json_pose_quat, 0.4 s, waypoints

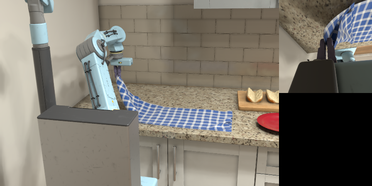R 609 190 1078, 0 -1 -100, 0 -100 1, 5. Base. Camera -974 -385 1541, 91 27 -32, 27 -96 -3
{"arm": {"position": [0.609, 0.190, 1.078], "rotation": [0.003, 1.000, 0.001, -0.001], "gripper": 0.005}, "base": [0.000, 0.000, 0.000]}

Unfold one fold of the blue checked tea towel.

{"arm": {"position": [0.609, 0.228, 1.012], "rotation": [0.016, 1.000, 0.002, -0.004], "gripper": 0.000}}
